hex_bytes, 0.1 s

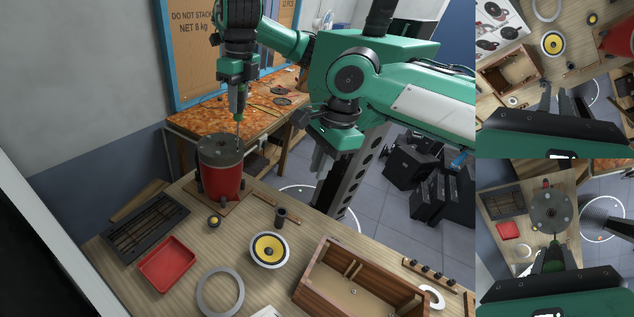R 8 235 534, 0 100 0, 62 0 78, 29. L 190 305 361, 0 100 0, -26 0 97, 15. Base. Camera 602, 2 61 79, 100 -4 0

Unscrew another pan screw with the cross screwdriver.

8007F17FA7F780A57AFFF800800800800800800DC1800800800
